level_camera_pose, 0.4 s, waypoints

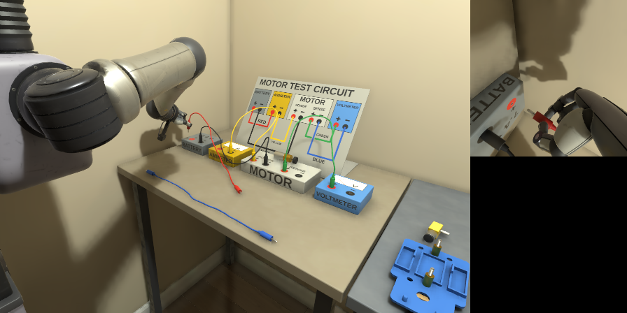R -166 303 1011, 73 50 46, -53 0 85, 2, tips 15 27 90, 16 46 92, 6 38 53, -8 36 47. Base. Camera 404, 1 39 92, 100 -1 0
R458576503573550546447500585002t500500500i500500500m500500500r500500500 B500500500

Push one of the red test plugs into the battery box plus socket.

R461580506573546550444500583000t501514493i503486491
